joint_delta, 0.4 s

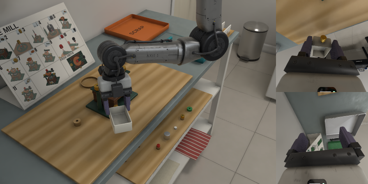R joints 49 24 -36 87 46 -115 35, 583 -214 1225, 0 0 -100, 0 100 0, 94. L joints -6 12 -36 111 -6 -98 85, 307 119 969, 14 15 -98, -75 66 0, 55. Torso joints 633. Base. Camera 829 525 1526, -68 -42 -60, -53 85 0

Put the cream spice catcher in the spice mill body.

L502639419573592579289490 B500500500
